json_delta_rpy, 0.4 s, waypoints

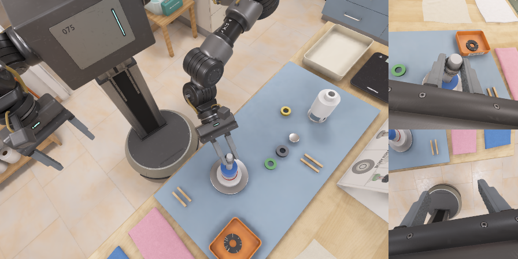R 486 -198 402, 25 7 -96, 26 -97 0, 80. L 656 108 202, 82 -15 -55, -18 -98 0, 26. Base. Camera 831 -43 840, -44 17 -88, 57 81 -12

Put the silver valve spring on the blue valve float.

{"right": {"position": {"x": 0.0, "y": 0.1, "z": 0.0}}, "left": {"position": {"x": -0.7, "y": 0.7, "z": -27.6}, "rotation": {"roll": -0.1, "pitch": -0.1, "yaw": 0.0}, "grip": 0.21}, "base": {"forward": 0.2, "left": 0.0, "turn_left": 0.0}}
